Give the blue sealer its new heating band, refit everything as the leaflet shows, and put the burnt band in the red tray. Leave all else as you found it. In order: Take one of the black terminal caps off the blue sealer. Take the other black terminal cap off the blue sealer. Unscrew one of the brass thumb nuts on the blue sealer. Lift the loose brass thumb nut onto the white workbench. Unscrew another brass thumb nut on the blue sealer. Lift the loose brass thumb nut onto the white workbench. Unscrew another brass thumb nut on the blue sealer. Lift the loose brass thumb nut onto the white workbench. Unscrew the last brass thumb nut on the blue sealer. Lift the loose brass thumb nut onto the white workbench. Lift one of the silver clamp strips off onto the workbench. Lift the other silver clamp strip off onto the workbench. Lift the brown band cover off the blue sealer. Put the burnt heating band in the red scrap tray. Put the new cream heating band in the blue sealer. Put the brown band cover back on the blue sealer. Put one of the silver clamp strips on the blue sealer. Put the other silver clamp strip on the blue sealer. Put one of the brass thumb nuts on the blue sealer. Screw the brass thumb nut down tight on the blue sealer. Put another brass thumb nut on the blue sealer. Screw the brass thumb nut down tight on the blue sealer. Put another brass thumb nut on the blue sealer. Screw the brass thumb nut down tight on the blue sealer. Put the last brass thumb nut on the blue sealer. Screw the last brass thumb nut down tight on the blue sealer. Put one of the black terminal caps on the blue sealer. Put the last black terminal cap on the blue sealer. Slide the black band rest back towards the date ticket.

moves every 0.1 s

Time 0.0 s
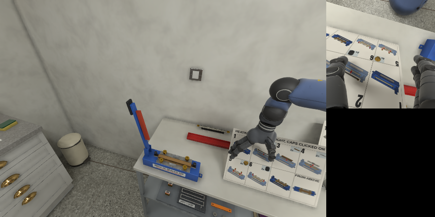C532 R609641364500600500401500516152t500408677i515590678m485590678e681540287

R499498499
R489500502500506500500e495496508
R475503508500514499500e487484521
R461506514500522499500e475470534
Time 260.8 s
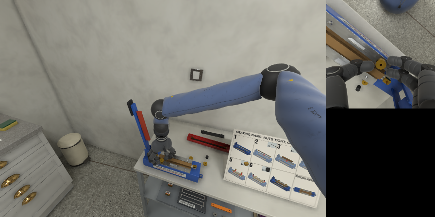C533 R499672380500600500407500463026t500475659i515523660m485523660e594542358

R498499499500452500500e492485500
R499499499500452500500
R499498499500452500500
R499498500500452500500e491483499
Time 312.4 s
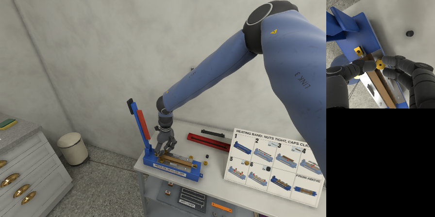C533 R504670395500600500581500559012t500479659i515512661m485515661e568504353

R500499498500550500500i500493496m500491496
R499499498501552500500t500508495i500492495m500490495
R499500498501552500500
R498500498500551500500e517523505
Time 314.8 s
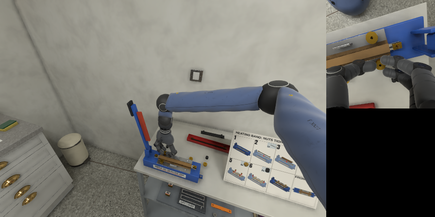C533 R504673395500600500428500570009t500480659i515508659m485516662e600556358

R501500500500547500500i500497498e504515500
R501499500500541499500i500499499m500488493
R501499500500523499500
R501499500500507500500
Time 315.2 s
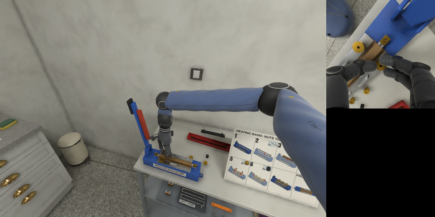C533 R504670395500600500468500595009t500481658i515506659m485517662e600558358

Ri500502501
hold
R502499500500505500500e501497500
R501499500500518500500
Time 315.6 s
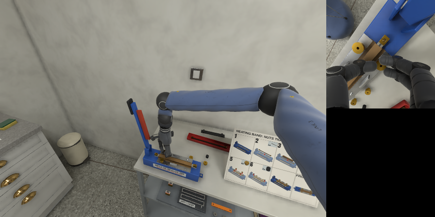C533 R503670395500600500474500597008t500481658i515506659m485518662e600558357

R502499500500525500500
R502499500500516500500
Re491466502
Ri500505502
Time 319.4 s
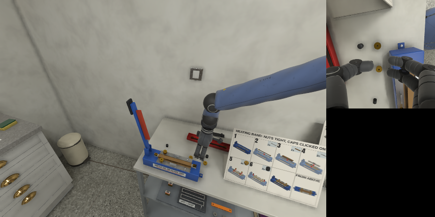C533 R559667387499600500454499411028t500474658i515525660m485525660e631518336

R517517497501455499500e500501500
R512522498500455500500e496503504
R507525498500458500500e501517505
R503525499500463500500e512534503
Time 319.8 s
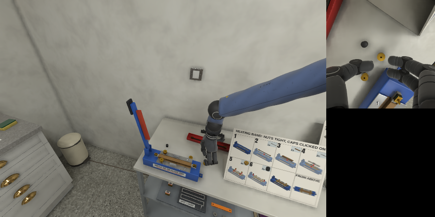C533 R565677387500600500520500402028t500474658i515525660m485525660e631520337

R501519499500474500500e514535501
R500508499501489500500e507517500
Re502506500
hold
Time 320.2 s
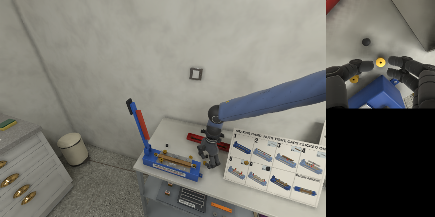C533 R565683386500600500542500409028t500474658i515525660m485525660e634528337

hold
R499506499e504516501
R499513499e508530501
R499510498e507522500
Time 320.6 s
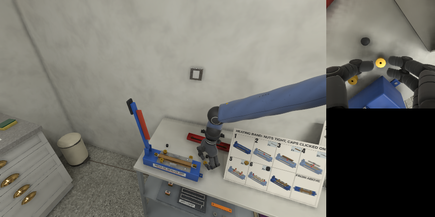C533 R566686386500600500542500409028t500474658i515525660m485525660e637534337

Re502509500
hold
hold
Rt500503500i500496500m500496500
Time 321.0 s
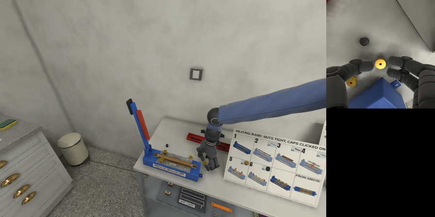C533 R565687386500600500542500409028t500474658i515525660m485525660e637535337

Rt500504500i500495500m500495500
Rm500495500
Rt500503500i500495500m500495500
Rt500503500i500495500m500495500
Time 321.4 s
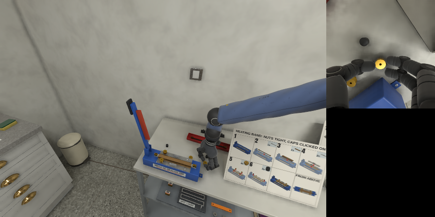C533 R565687386500600500542500409019t500478659i515520660m485520660e637535337

Rt500503500i500495500m500495500
Rt500504500i500495500m500495500
Rt500504500i500495500m500495500
Rt500499500i500500501m500495500
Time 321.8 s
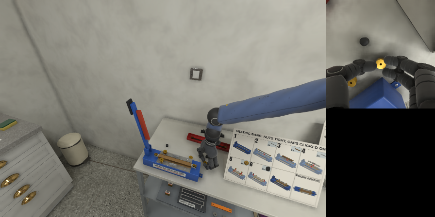C533 R565686386500600500542500409012t500480659i515516661m485514660e637535337

Rt500500499i500499499m500500499
Rt500503498i500497498m500498498
Rt500506497i500496498m500497498
Ri500495498
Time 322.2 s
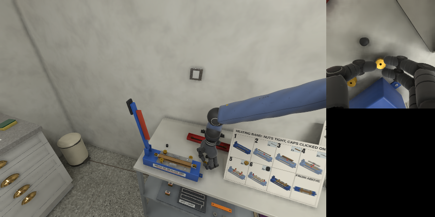C533 R565687386500600500542500409012t500480659i515515660m485513660e637535337

Rt500506497m500496498e503507499
Re506513498
R499498499e506514498
Rt500507497i500494497m500495498e505511498
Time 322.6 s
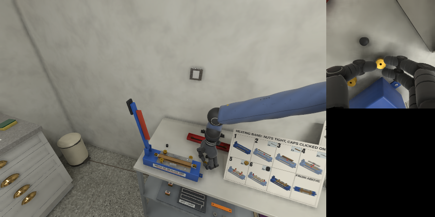C533 R565687386500600500542500409012t500480659i515515661m485513660e639539336

R499497500t500506497i500495497m500496498
hold
R499495499
R499493499
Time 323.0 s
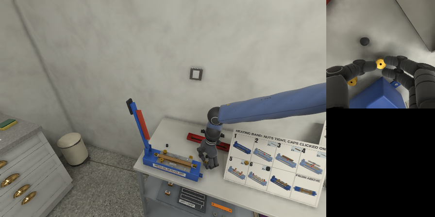C533 R565685386500600500542500409011t500481659i515516661m485513660e640539336

R499488500500497499500
R499483499500491499500
R499473499500477500500
R498465498499464500500i500494497
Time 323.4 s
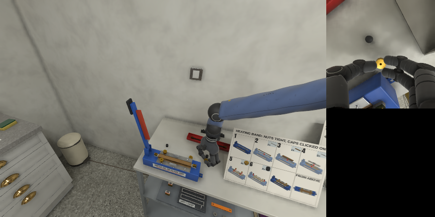C533 R565680386500600500552500415011t500481659i515516661m485513660e640533334

R491465496499456500500t500507497m500495498
R483471491499452500500t500508496i500493496m500494497e487470501
R475479487500450499500e481473505
R468486484500450499500e481484508
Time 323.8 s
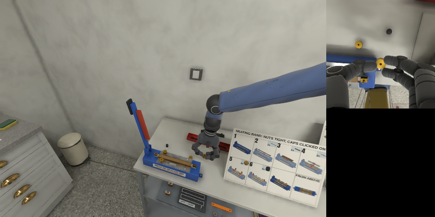C533 R559666383500600501597500477011t500481659i515515661m485513660e634519334

R464491481499451500500e485501510
R462493479499451500500e484501511
R461496478499450500500e475493513
R461496479499452500500e469490514
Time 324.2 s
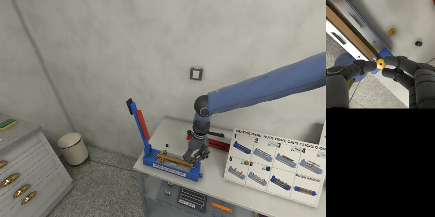C533 R543663374500600500586500551011t500481659i515515661m485513660e625516340

R465496482499458500500e473490511
R473496486500468500500e480493508
R485498491500482501500e490498504
Re500501500
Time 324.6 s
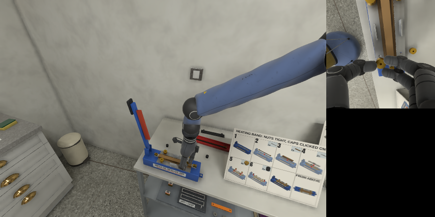C533 R532662368500600500551499586011t500481659i515515661m485513660e615512343

R500499499t500507496i500494497m500495497
Rt500506497
hold
R496502498m500496498
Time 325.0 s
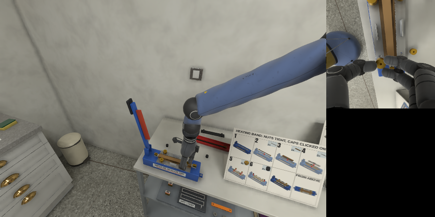C533 R532662368500600500551500586011t500481659i515515661m485513660e615512343

R495506498i500495497
R497509499
R499509499
R499507499
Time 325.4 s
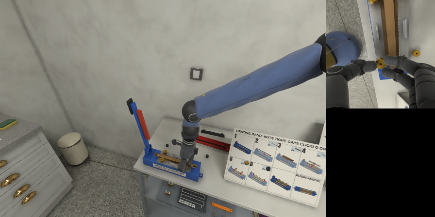C533 R531666368500600500551500586011t500481659i515515661m485513660e615515345

R499504499
R499503499
R499503499
R498503499
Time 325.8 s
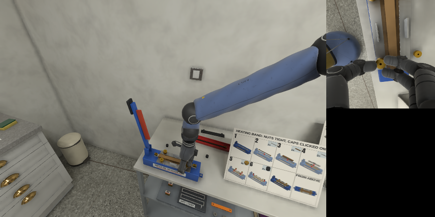C533 R531668368500600500551500586011t500481659i515515661m485513660e614517345

R498503499
hold
Rt500507496i500494497m500494497
Ri500493496m500493496
Rt500507496i500492496m500492496
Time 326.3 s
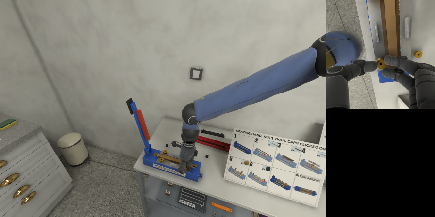C533 R531669368500600500551500586011t500481659i515516661m485514661e614517346

R498499499500503500500
R498499499500520500500
R498499499500538500500
R498499499501547500500e509513500
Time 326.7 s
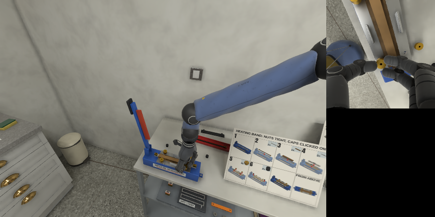C533 R531669368500600500575500567011t500481659i515516661m485514661e616520346

R499499499501548500500
R499499499500548500500
R499499500500548500500e507514500
R499499500500547500500
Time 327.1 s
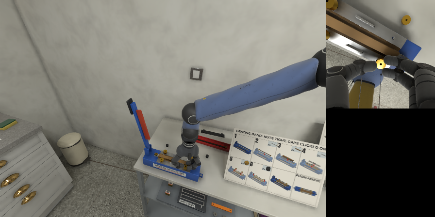C533 R531669368500600500600500498011t500481659i515515661m485514661e619526346

R499499500500548500500
R500499500500547500500e508513499
R500500500501547500500
R499500500501548499500
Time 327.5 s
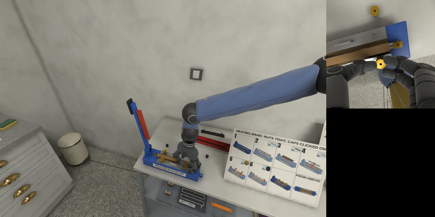C533 R531669368499600500573501432011t500481659i515515661m485514661e623532345

R500500500500548499500e506512500
R500500500500548500500
R500500499500548500500
R500500499500548500500e505512499
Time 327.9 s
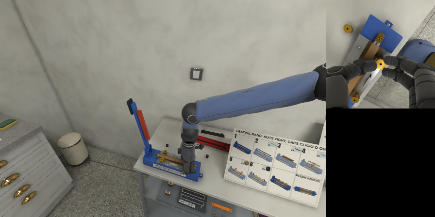C533 R531669368500600500507500400011t500481659i515515661m485514661e625537345

R500500499500547500500
R500500499500547500500
R500500499500547500500e505512499
R500500499500548500500
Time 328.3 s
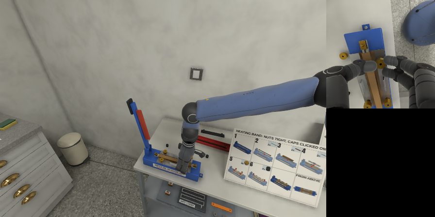C533 R531669368500600500438500421011t500481659i515515660m485514661e627542345

R499500499500548500500
R499500498500547500500e503511499
R499500498500547500500
R499500498500547500500
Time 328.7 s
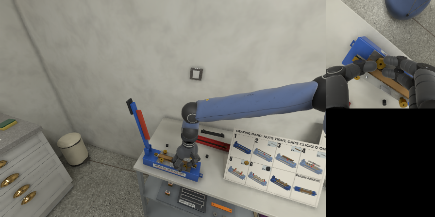C533 R531669368500600500401500483011t500481659i515515660m485514661e628546345

R499500498500547500500e503510499
R499500498500547500500
R499500498500546500500
R499500498500545500500
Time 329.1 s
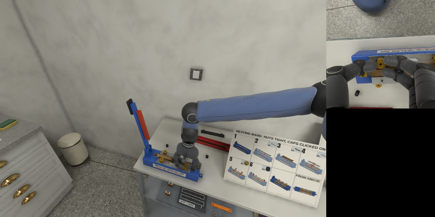C533 R531670368500600500415500552011t500481659i515515660m485514661e629551344

R499500498500546500500e504510498
R498500498500547500500i500494497m500492495
R498500498500545500500
R498500499500529500500e503507499
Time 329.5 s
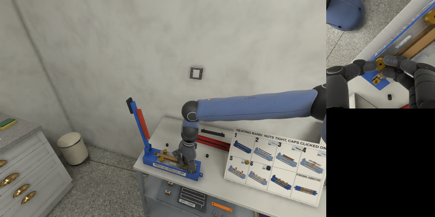C533 R531668368500600500470500595011t500481659i515515660m485514661e630554344

hold
Rt500506497i500495498m500493496
Rt500507497
Rt500506497m500494496
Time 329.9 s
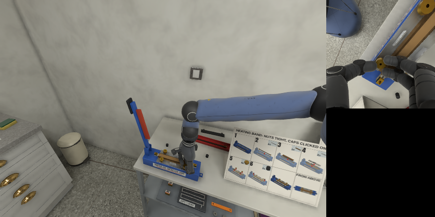C533 R531668368500600500478500598011t500481659i515515660m485514660e630554344

Rt500502499i500498499m500498499e500497500
R498500499501497500500t500499500i500501500m500501500e499493500
R498500499501492500500t500498500i500502500m500502500e499493500
R498500499500485500500t500496500i500504500m500504500
